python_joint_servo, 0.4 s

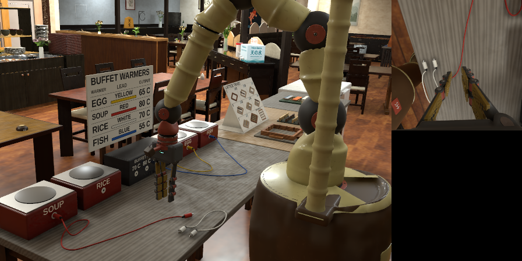R joints -16 11 40 105 1 24 110, 466 130 99, 0 0 -100, 100 -7 0, 27. Torso joints 330. Base. Camera -246 1110 674, 51 -81 -28, -84 -54 4
arm.servo_j([-0.286, 0.187, 0.706, 1.827, 0.011, 0.414, 1.920])
arm.gripper.move(0.027)
torso.move(0.330)
base.move(0.000, 0.000, 0.000)

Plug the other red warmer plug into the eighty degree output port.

arm.servo_j([-0.216, 0.149, 0.757, 1.904, 0.007, 0.324, 2.121])
